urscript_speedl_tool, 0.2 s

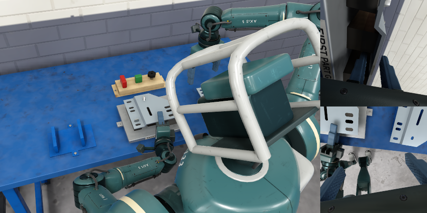R 171 651 838, 0 100 0, 78 0 63, 110. L 27 857 822, -10 -1 100, 1 -100 -1, 24. Base. Camera 920, 2 70 72, 100 -3 0

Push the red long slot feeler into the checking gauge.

speedl(in_tool([0.000, 0.000, 0.000, 0.00, 0.00, 0.00]), a=5) # right
rq_move(0) # right
speedl(in_tool([0.000, 0.000, 0.000, 0.00, 0.00, 0.00]), a=5) # left
rq_move(196) # left
set_base([0.000, 0.000, 0.00])
